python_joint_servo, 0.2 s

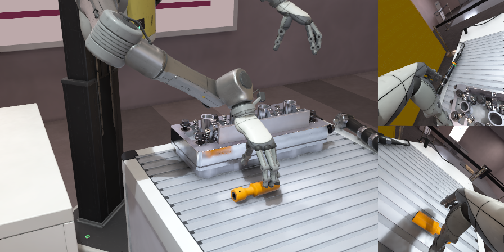R joints 59 67 -90 106 34 -69 116, 654 -405 75, 0 0 -100, 74 -67 0, 104, tips 9 -10 133, 25 112 135, 6 113 135, -11 113 131. L joints 104 36 -89 86 -108 69 -103, 674 -30 320, 0 0 -100, -100 0 0, 104, tips 9 10 133, 25 -112 135, 6 -113 135, -11 -113 131. Torso joints 734. Camera 820 -1368 612, -33 86 -39, 94 35 -1
right.servo_j([1.026, 1.177, -1.570, 1.843, 0.588, -1.210, 2.019])
right.gripper.move(0.104)
right.move_thumb(0.009, -0.010, 0.133)
right.move_index(0.025, 0.112, 0.135)
right.move_middle(0.006, 0.113, 0.135)
right.move_ring(-0.011, 0.113, 0.131)
left.servo_j([1.807, 0.634, -1.548, 1.496, -1.882, 1.201, -1.790])
left.gripper.move(0.104)
left.move_thumb(0.009, 0.010, 0.133)
left.move_index(0.025, -0.112, 0.135)
left.move_middle(0.006, -0.113, 0.135)
left.move_ring(-0.011, -0.113, 0.131)
torso.move(0.734)

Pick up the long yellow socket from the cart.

right.servo_j([1.019, 1.173, -1.571, 1.839, 0.581, -1.207, 2.023])
right.gripper.move(0.096)
right.move_thumb(0.010, -0.004, 0.134)
right.move_index(0.025, 0.106, 0.136)
right.move_middle(0.006, 0.106, 0.135)
right.move_ring(-0.011, 0.106, 0.131)
